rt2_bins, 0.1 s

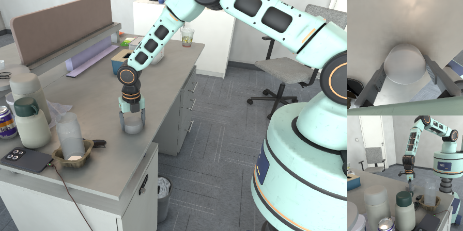R 640 -119 16, 0 0 -100, -75 -67 0, 71. Camera 295 615 613, 20 -80 -56, -96 -27 5

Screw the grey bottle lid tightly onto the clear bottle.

0 128 129 137 127 127 135 70
